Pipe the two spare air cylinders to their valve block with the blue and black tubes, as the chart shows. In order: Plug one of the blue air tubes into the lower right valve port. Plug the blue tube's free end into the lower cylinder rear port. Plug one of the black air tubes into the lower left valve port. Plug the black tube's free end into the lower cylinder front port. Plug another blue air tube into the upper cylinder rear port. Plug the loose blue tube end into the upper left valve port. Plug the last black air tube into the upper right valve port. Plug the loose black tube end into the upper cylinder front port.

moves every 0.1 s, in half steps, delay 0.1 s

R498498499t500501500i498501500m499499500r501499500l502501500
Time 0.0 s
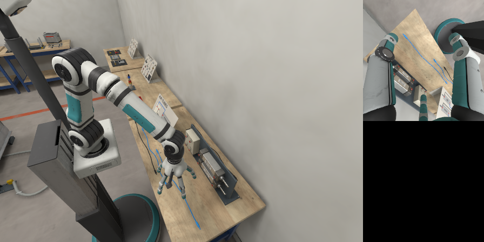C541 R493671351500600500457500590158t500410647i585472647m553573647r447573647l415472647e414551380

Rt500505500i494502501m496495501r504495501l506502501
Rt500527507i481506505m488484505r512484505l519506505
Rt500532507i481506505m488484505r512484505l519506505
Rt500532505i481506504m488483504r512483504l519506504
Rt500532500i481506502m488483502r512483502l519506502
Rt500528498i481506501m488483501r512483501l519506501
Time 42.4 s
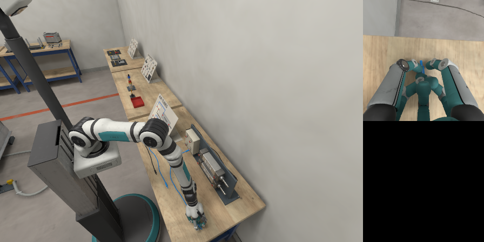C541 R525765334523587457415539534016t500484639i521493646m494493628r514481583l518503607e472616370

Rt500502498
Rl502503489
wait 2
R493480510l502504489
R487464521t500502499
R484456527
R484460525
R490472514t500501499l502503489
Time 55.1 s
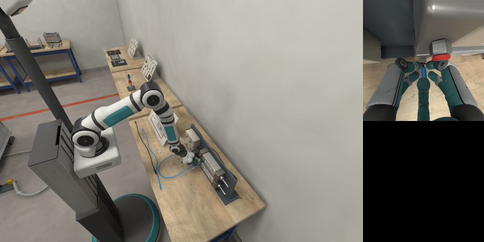C541 R525749425555583505459533415025t500479646i521493647m511515646r512483593l482494646e465598413

R492502493
R484504489
R481506488t500499500
R483504489
R488502492
R495500496l500500501
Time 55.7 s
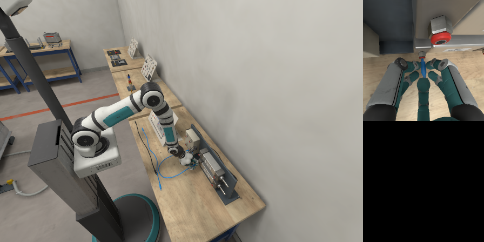C541 R522750423555583505459533415025t500478646i521493647m511515646r512483593l482494646e465599413

hold
hold
Rm495493499l508502499
Rm490486490l516505490
Rm490486490l516505490
Rm490487489l516505489
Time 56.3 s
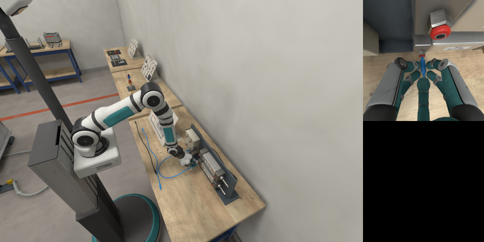C541 R521750423555583505459533415020t500478646i521493647m506508643r512483593l491496643e465599413

Rm490488489l515506489
Rm489489489l514507489
hold
Rl513508489
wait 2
R501496498
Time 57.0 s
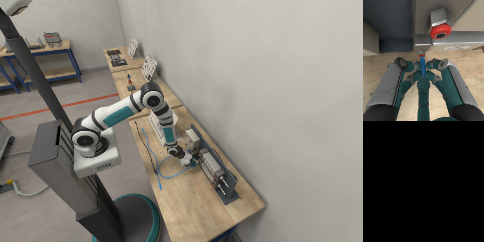C541 R521750423555583505459533415019t500478646i521493647m507506642r512483593l492495642e465599413

R505496497
R508496500
R512496503
R515494506
R519494508
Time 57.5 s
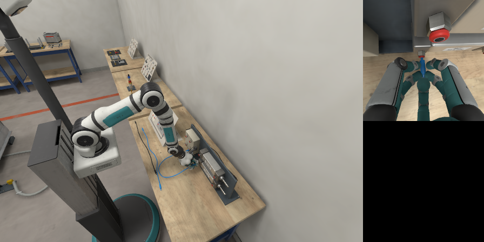C541 R522750423555583505458533415019t500478646i521493647m506508642r512483593l491497642e465599413

R521494508
R521494508
R521494506l516503489
R523494507m493484489l517502489
hold
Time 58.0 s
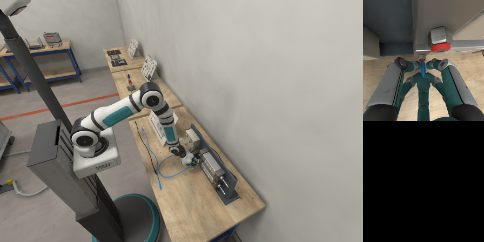C541 R524749424554584505458532415021t500478646i521493647m503511642r512483593l488500642e465599413

R515494505
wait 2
R512496501
R506496500
R502498499
R499498496
